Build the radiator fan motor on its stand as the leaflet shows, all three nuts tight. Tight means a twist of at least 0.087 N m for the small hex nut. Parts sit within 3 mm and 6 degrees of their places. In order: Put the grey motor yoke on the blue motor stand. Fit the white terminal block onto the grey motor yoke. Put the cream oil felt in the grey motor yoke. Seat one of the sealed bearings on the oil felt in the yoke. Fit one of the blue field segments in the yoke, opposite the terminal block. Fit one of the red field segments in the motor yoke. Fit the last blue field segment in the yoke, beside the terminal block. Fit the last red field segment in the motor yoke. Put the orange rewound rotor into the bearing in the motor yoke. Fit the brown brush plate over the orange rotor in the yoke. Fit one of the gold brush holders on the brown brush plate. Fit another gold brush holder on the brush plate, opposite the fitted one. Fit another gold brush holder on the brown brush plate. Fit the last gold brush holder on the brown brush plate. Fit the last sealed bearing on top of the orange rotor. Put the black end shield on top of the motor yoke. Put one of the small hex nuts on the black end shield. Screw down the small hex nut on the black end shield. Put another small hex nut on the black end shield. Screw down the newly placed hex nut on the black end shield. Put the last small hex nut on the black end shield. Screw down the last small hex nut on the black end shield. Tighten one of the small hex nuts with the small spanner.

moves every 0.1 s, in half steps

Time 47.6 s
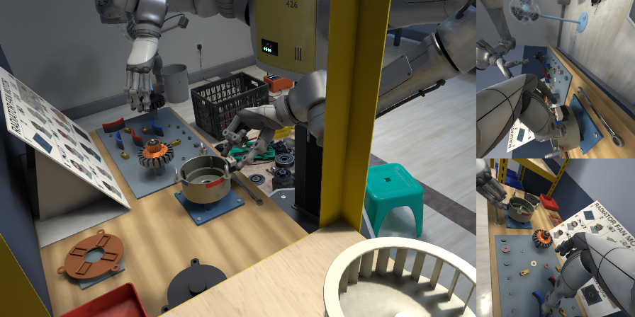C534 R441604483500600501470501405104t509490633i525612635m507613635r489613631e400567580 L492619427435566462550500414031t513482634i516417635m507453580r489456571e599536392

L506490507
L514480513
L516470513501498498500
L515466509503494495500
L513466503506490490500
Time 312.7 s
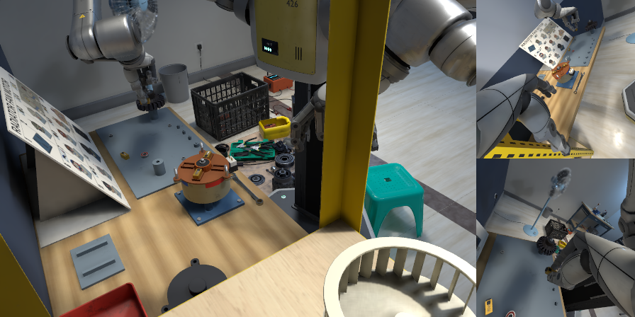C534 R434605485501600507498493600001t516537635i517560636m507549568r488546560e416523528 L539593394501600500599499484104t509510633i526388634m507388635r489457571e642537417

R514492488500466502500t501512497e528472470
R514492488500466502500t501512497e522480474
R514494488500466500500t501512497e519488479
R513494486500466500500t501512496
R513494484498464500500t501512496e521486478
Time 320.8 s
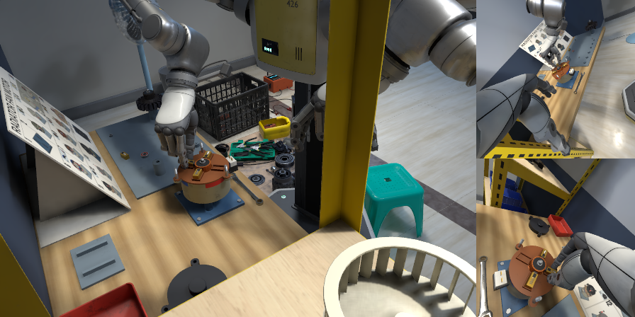C534 R468613419498600496470495405005t516535635i517563636m507549567r488546560e428524508 L539593394501600500599499484104t509510633i526388634m507388635r489457571e642537417

Rt499493499i499509499m500499505r501498506
Rt500497499i499506499m500498508r501497507
Rm500499504r501499507
Rt500501500m500500502
Rm500500502r500500503
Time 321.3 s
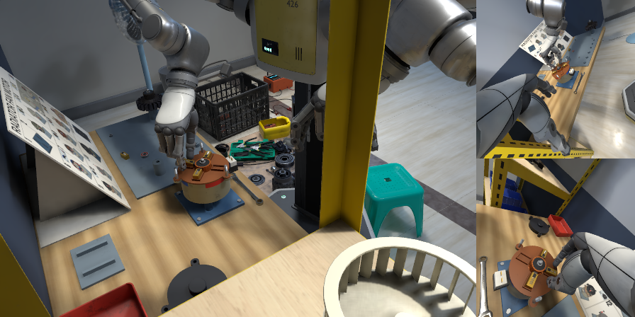C534 R468613419498600496470495405013t515530634i517571635m507547574r490544570e428524508 L539592394501600500599499484104t509510633i526388634m507388635r489457571e642537417

hold
Rm500500502
R501492504m500500502
R501486504m500500502
R501480504m500500502
R501476504m500500502
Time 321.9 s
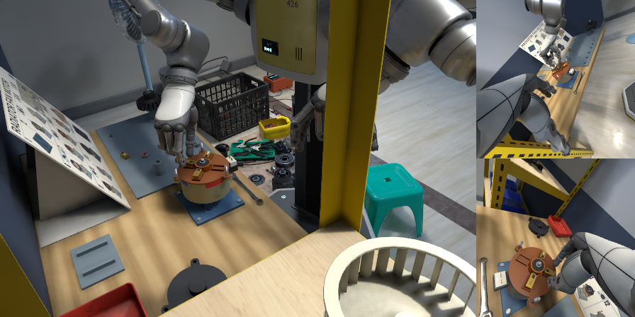C534 R468610419498600496470495405013t515530634i516571635m507547578r490543571e428523509 L539593394501600500599499484104t509510633i526388634m507388635r489457571e642537417

R499476504m500500502
R497478505
R496480507
R496484507
R497490505
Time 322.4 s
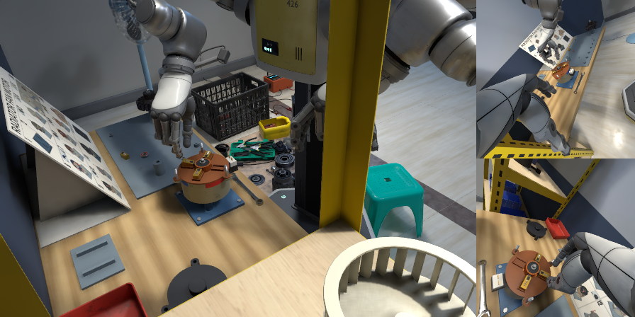C534 R467605420498600496470495405013t515530634i516571635m507546580r490543571e428520512 L539592394501600500599499485104t509510633i526388634m507388635r489457571e642537417

hold
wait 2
Rt501503500i500498500
Rt501504500i500496500
Rt501504500
Rt500504500i500496500
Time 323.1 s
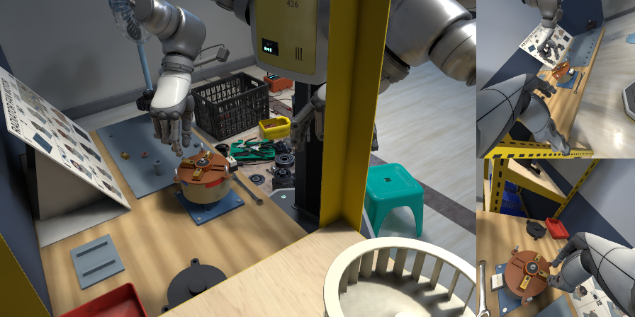C534 R467605420498600496470495405008t516534634i517568635m507546580r490543571e428520512 L539592394501600500599499484104t509510633i526388634m507388635r489457571e642537417

Rt500503500i500496500
Rt500503500i500496500
Rt501503500i501496500
Rt501503500i501495500
Rt501503500
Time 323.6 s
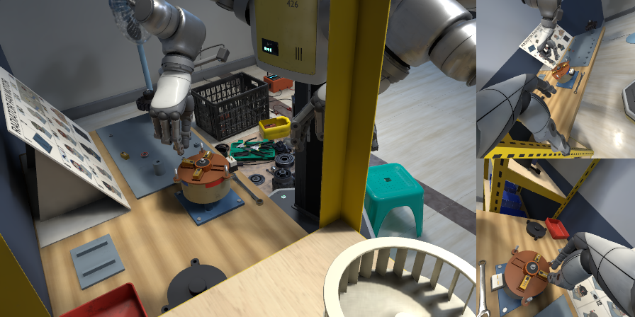C534 R467605420498600496470495405000t517538634i517562635m507547580r490543571e428520512 L539592394501600500599499485104t509510633i526388634m507388635r489457571e642537417

Rt500503500i500495500
Rt500503500i500495500
Rt500503500i500495500
Rt500503501
Rt500504500
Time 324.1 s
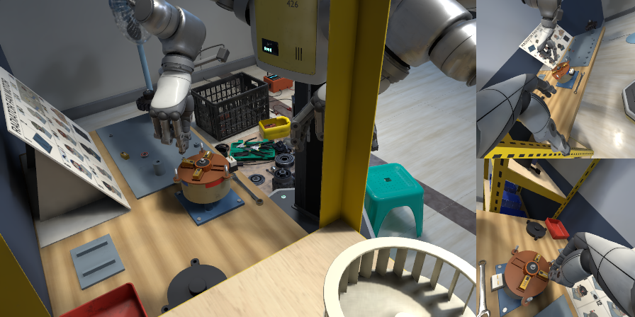C534 R467605420498600496470495405000t517542634i518557636m507547580r490543571e428520512 L539593394501600500599499485104t509510633i526388634m507388635r489457571e642537417

R500500502t500502500
R499504502t501506498i501493498m500500499r500500499
R497508503t501509496i502489496m500500497r500500497
R497510503t501511496i502488496m500500496
R497512503t501511496r500500497
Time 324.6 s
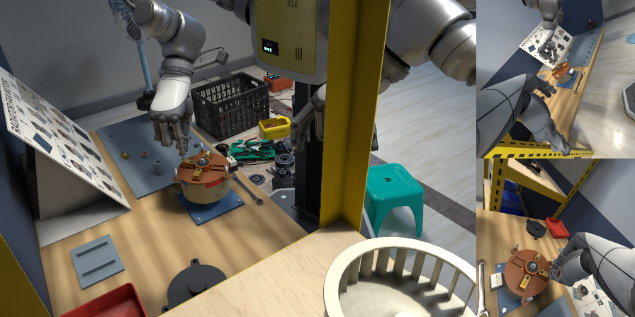C534 R466606420498600496470495405000t517543634i518555635m507547577r490543568e427521511 L539593394501600500599499485104t509510633i526388634m507388635r489457571e642537417

R499512502t501510497m500500497r500500497
R499510502t501510496m500500497r500500497
R499510504t501509497i501492497m500500497r500500497
R501506504t501509498i501493498m500500497r500501497
Rt501508498i501495498m500501498
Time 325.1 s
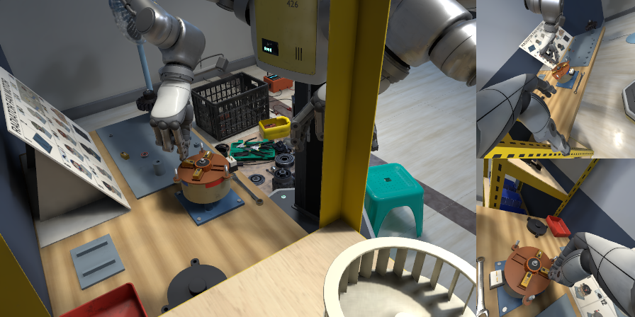C534 R466610420498600496470495405000t517542635i518553635m507547573r490544564e427523511 L539593394501600500599499484104t509510633i526388634m507388635r489457571e642537417

Rt501507498i501497499m500501500r500501501
Rt501512496i502490496m500501500r500501501
Rt501511496i502489496m500501498r499501499
Rt501511496
R500500502t501511496m500500497r500501497
